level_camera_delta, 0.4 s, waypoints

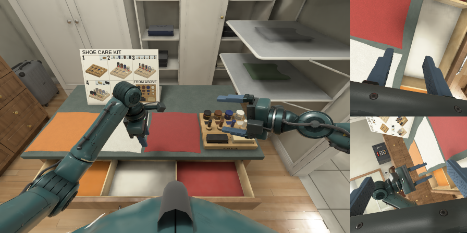R 154 335 340, -79 34 51, 28 94 -19, 110. L -114 467 350, 10 99 1, 1 1 -100, 46. Base. Head 0 45. Camera 1425, 0 71 71, 100 0 0

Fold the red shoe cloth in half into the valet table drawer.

R488469547456534561500 L500500500
